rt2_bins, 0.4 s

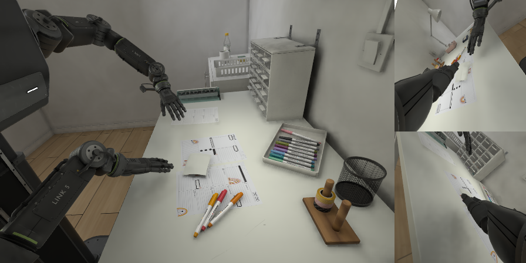R 315 73 762, 11 5 -99, 80 59 12, 23, tips 47 87 63, 22 120 81, 4 126 89, -15 122 82, -34 104 70. L 365 354 837, 10 -11 -99, -45 88 -14, 25, tips 47 -87 62, 22 -120 81, 4 -129 85, -14 -121 82, -34 -104 70. Camera 530 -374 1198, -8 86 -51, 99 2 -10

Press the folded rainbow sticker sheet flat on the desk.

0 126 134 105 128 128 128 183 128 128 128 128 128 128 128 128 128 128 128 128 128 128 128 128 128 128 128 128 128 177 128 128 128 128 128 128 128 128 128 128 128 128 128 128 128
